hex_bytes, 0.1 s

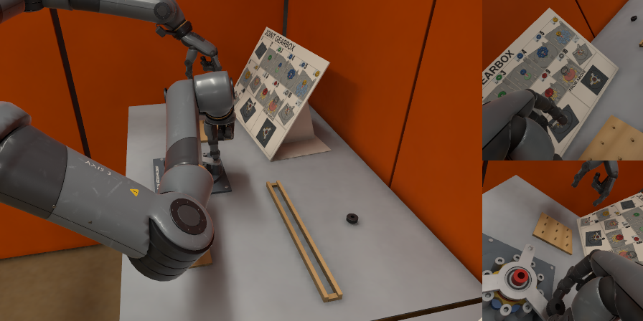R -59 472 826, 0 100 0, 8 0 100, 10, tips 17 27 124, 25 62 125, 6 45 64, -14 43 56. L -110 396 1134, 0 100 0, -100 0 7, 45, tips 16 -4 124, 27 -88 125, 6 -44 75, -13 -41 67. Base. Camera 559, 0 52 85, 100 0 0

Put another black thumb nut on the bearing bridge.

80181080181D7FC800FFF800800800800800800800800800800800800800800800800800800879800800800800800800800800800800800800800800800
